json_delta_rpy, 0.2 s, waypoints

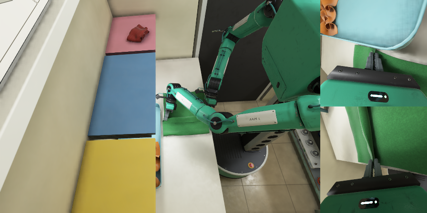R 350 -21 34, 23 63 -74, 1 -77 -64, 5. L 612 -12 34, 30 56 -77, 2 -81 -59, 5. Base. Camera 580 471 1027, 6 -50 -86, -100 2 -8

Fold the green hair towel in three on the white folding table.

{"right": {"position": {"x": -0.4, "y": 1.1, "z": 0.2}, "rotation": {"roll": -0.8, "pitch": 0.0, "yaw": 0.1}, "grip": 0.06}, "left": {"position": {"x": -0.1, "y": 0.9, "z": 0.0}, "rotation": {"roll": -0.3, "pitch": 0.0, "yaw": 0.0}, "grip": 0.06}, "base": {"forward": 0.0, "left": -0.6, "turn_left": 0.0}}
